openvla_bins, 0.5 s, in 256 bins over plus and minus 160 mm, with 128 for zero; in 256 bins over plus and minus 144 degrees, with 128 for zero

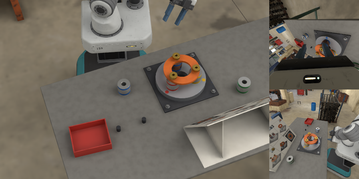R 156 -292 1848, -43 83 36, 80 17 58, 56. Camera 1559, -2 -56 -83

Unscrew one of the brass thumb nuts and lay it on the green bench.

132 165 122 123 173 152 131
